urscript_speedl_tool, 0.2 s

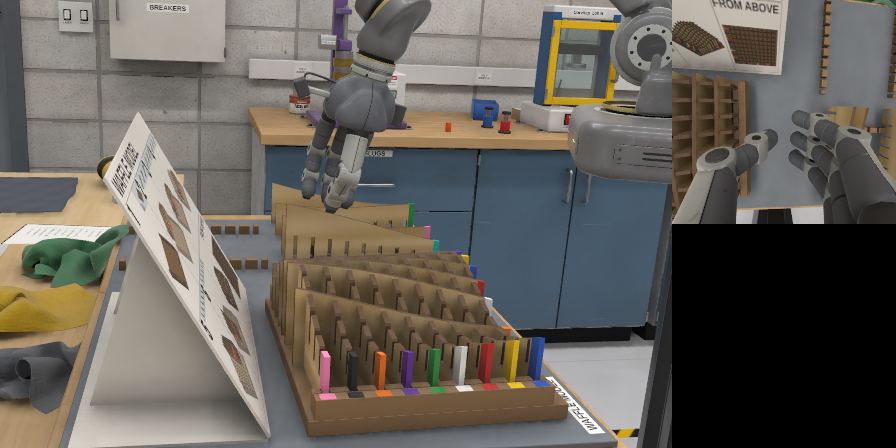R 7 265 1128, -26 97 3, -16 -8 98, 16, tips 0 -20 176, 30 19 179, 0 19 178, -30 18 178. Base. Camera 428, 1 27 96, 100 -5 0

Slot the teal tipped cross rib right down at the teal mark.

speedl(in_tool([-0.028, 0.241, 0.036, 0.02, -0.04, 0.02]), a=5)
rq_move(228)
set_thumb([0.000, 0.000, 0.000])
set_index([0.000, 0.000, 0.000])
set_middle([0.000, 0.000, 0.000])
set_ring([0.000, 0.000, 0.000])
set_base([0.000, 0.000, 0.00])
